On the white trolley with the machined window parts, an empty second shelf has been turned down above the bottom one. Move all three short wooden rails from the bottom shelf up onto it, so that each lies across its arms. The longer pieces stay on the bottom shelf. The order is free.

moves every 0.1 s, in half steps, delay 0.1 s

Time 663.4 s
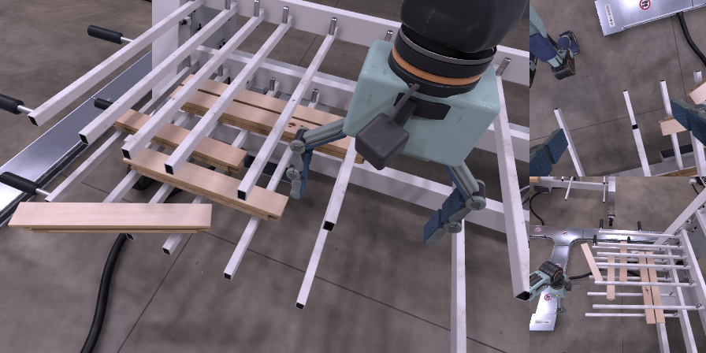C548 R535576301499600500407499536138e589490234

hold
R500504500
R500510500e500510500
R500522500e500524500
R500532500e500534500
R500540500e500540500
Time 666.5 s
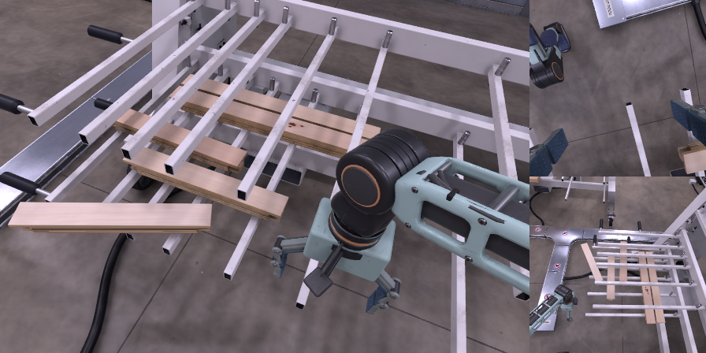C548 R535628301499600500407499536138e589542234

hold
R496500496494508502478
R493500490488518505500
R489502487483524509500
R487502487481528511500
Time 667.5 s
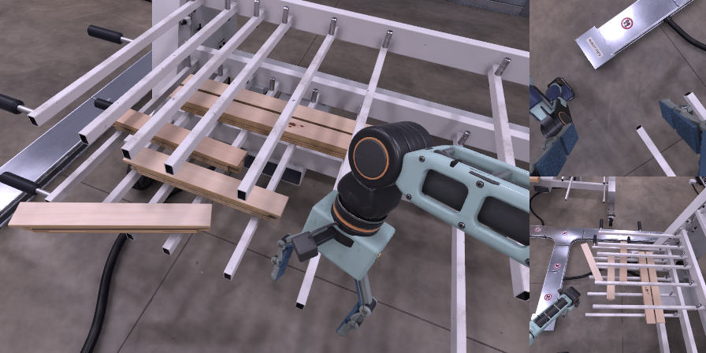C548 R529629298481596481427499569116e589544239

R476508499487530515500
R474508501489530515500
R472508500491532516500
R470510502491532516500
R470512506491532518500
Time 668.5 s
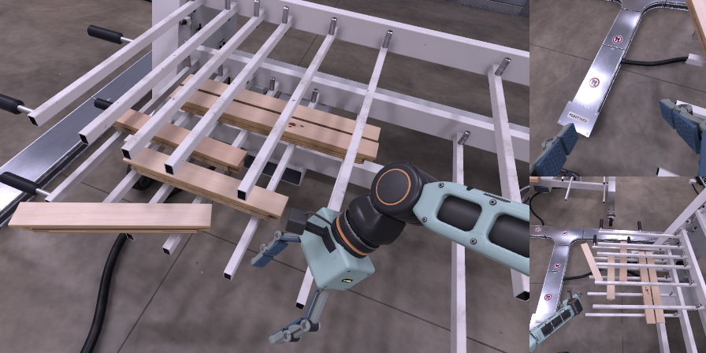C548 R512636301442581491483500599116e593543239

R465518516499532518500
R463520520499534518500
R461522524501534516500
R460524528503534516500
R458526528503532516500
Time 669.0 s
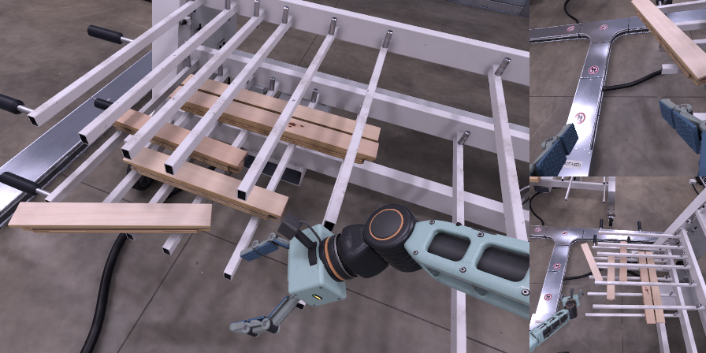C548 R502641306431572508512499599116e593543239

R456530534503534516500
R454530539505534516500
R457532544505530514500e480524537
R465532546505526512500e459526524
R465538554507522514500e433532514
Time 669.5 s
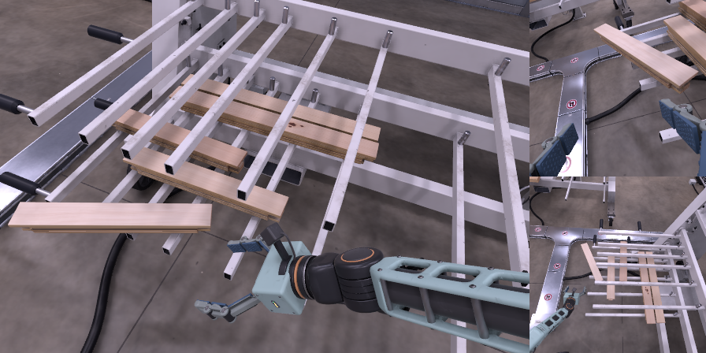C548 R491649316428562531540500592116e589548247

R470546570513518523500
R479552587517514527500
R495554594520508531500
R503552590522500533500
R509552587520496533500e493608596
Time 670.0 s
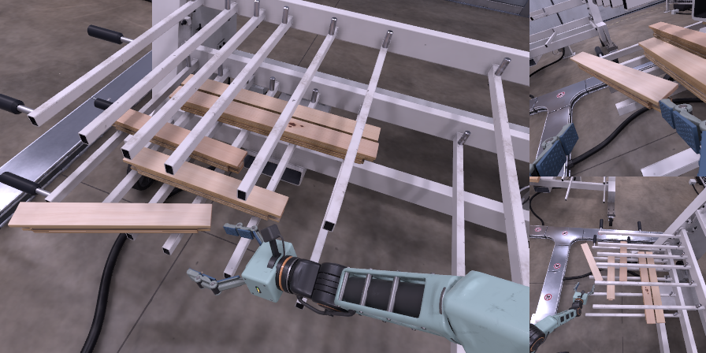C548 R486663336421540546551501586116e573563258

R514548579518494531500
R516538563517492527500
R514524543513492521500
R509510521
R502502504
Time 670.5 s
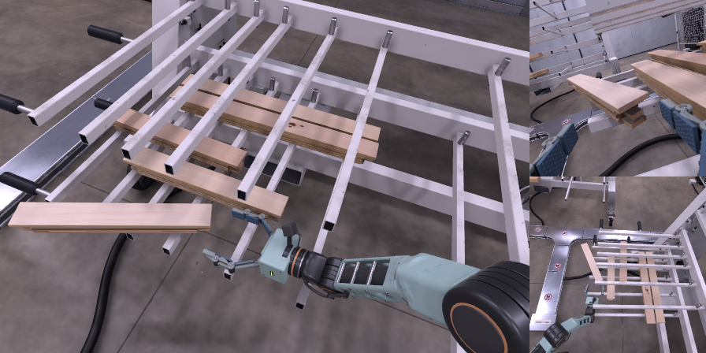C548 R490673353412514545545500589116e574590279

hold
hold
R479502513
R456504526
R440506535
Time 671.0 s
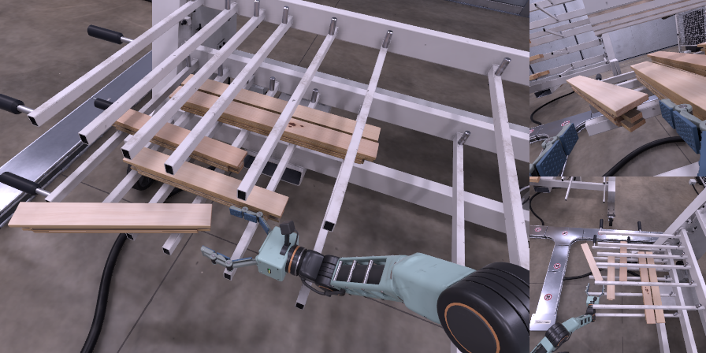C548 R486674356412514545545500589116e573593280

R432504540
R432504536e468548498
R440502529
R453502521
R467502518
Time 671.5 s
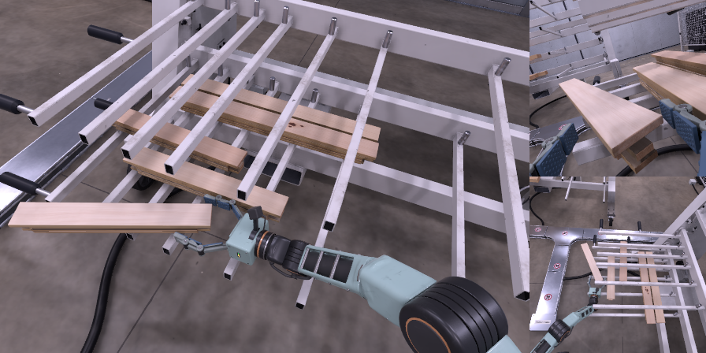C548 R470675364412514545545500589116e567603280

R481502509
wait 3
R500500500500500500460
R500500500500500500460
R500500500500500500460
hold
hold
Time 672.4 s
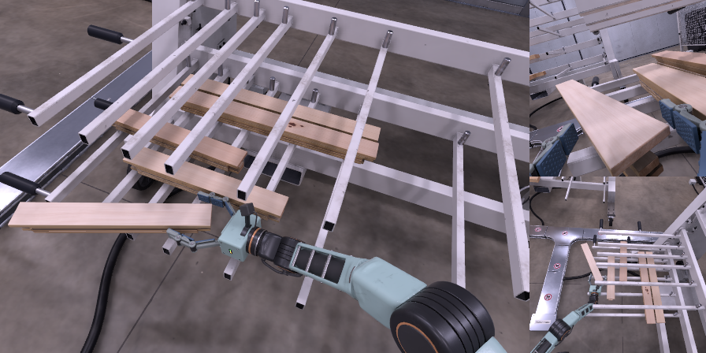C548 R467675366412514545546500589116e565607280

hold
R500500500500500500460
R500500502500500500490
R502500504500502500490
R502502502500502500490
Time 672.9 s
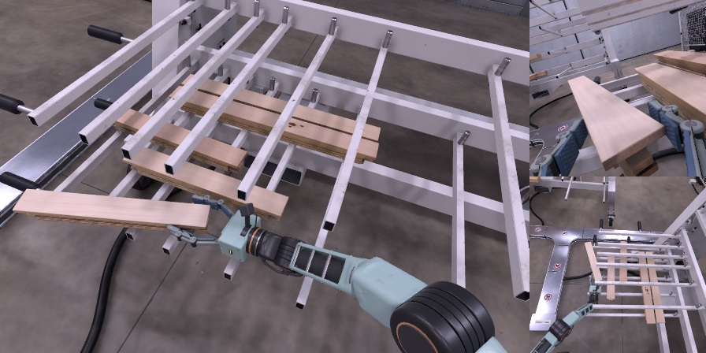C548 R467675366412514544545500589092e565607280

R500500500500502502460
R500500502500502500490
R500500504500502500490
R502500504500504500490
R500500502498504500490
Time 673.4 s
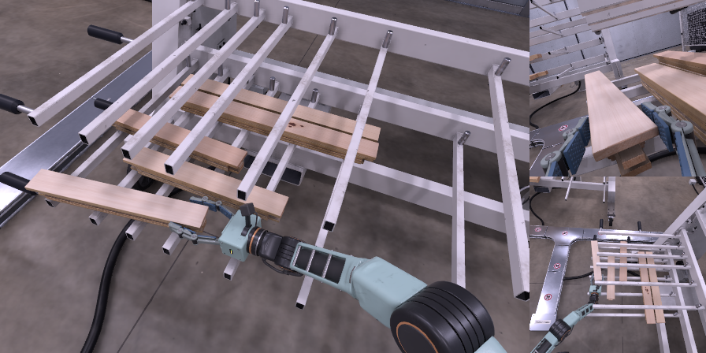C548 R467675366411513544544500590078e565608280

R500500502498504500490
R502500504500504500490
R502500504500502500490
R502500504500504500490
R502500502500504500490
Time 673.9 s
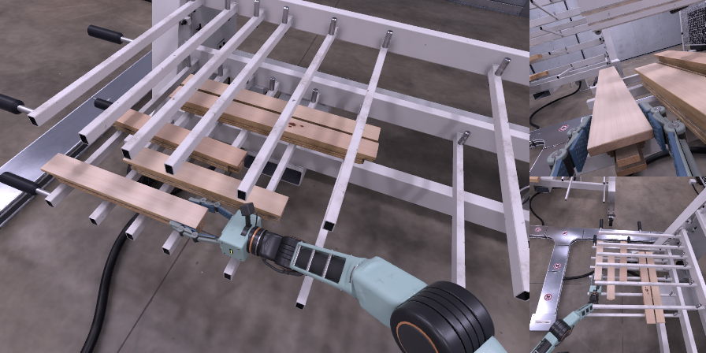C548 R467675366411514544544500590068e566608280

R500500502500504500490
R500500502500504500490
R500500500500504500490
hold
hold
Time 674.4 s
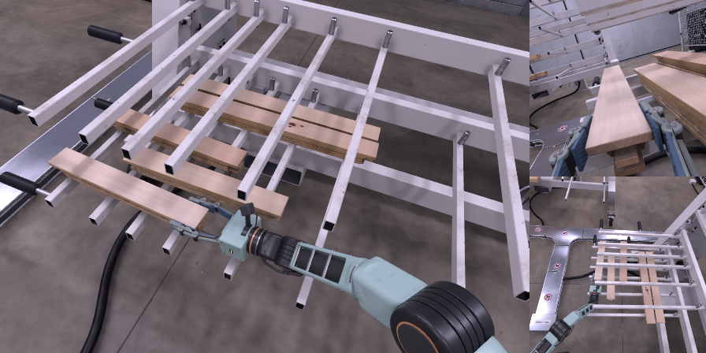C548 R467675366412514545545500589066e565608280

R515496487500504500500
R532492470500506500500
R549490457500506500500e509438486
R561488449500506502500e513438487
R569492444500504502500e519442489
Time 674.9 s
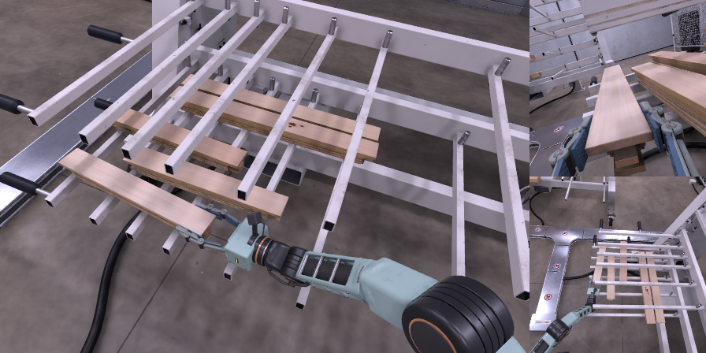C548 R474675360414514549549500587066e566599278

R573494444500504502500e521450489
R571496442500504502500
R573494440500504500500
R571494440500504500500
R571498442500504500500
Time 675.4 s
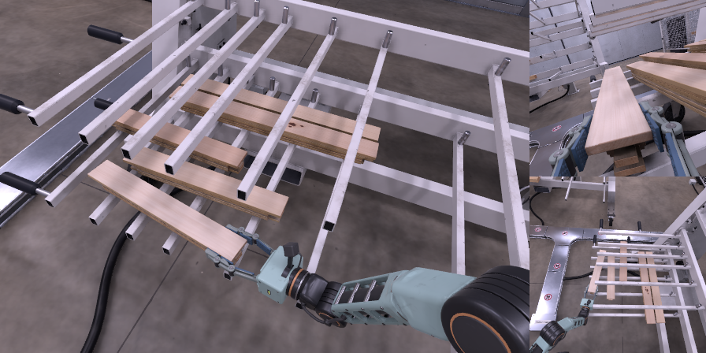C548 R493674344417514554555500584066e572585275

R567500448500506500500
R561502455500506500500e510484495
R548502463500504500500e504490496
R534502470500502502500
R519500483
